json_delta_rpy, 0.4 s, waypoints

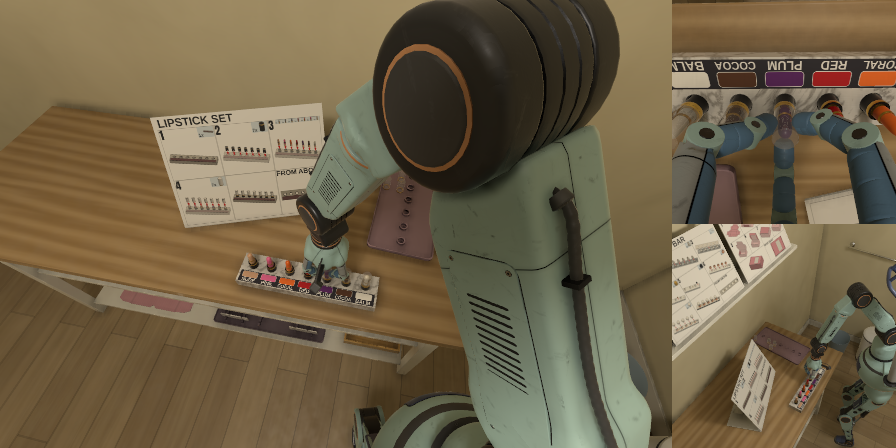R 361 211 83, 3 1 -100, 70 71 3, 15, tips 0 -15 145, 14 8 146, -14 8 146. Base. Head -3 56. Camera 41 206 746, 56 -3 -83, -5 -100 0

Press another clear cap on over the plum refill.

{"arm": {"position": {"x": 0.3, "y": -0.1, "z": -0.9}, "grip": 0.15, "thumb": {"thumb_x": 0.0, "thumb_y": -2.9, "thumb_z": 0.6}, "index": {"index_x": 2.5, "index_y": 1.5, "index_z": 0.2}, "middle": {"middle_x": -2.4, "middle_y": 1.5, "middle_z": 0.4}}, "base": {"forward": 0.0, "left": -0.1, "turn_left": 0.0}}
